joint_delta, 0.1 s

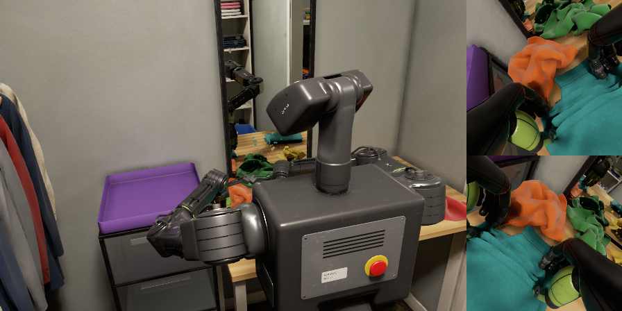R joints 79 19 -97 74 56 -54 64, 606 -35 834, -8 10 -99, 99 10 -7, 30, tips 15 25 124, 21 68 125, 4 71 125, -13 69 121, -28 71 109. L joints 57 23 -58 75 40 -67 40, 616 105 835, -8 -9 -99, -99 10 7, 29, tips 15 -25 125, 21 -69 125, 4 -69 126, -13 -69 122, -28 -71 109. Torso joints 407. Base. Camera -525 300 1580, 90 -18 -40, -22 -97 -6

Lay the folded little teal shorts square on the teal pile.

R512505507511510486496501t500499500i500501500m500498500r500500500l500500500 L510503505511506482500501t500500500i500500500m500500500r500500500l500499500 B500500500
